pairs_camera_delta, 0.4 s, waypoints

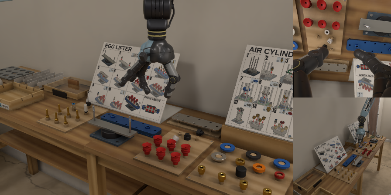R 34 -26 1143, 0 93 36, -85 -19 50, 55, tips 0 -42 176, 30 124 158, 0 36 178, -30 124 158. Base. Camera 1381, -1 -93 -36

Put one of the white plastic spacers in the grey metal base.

position x=+85 y=+60 z=-6 rotation rx=+0.1 ry=+0.4 rz=-0.1 grip=+5 thumb thumb_x=+0 thumb_y=-1 thumb_z=+0 index index_x=+0 index_y=+2 index_z=-1 middle middle_x=+0 middle_y=+4 middle_z=+0 ring ring_x=+0 ring_y=+2 ring_z=-1 | base forward=+0 left=+0 turn_left=+0.0
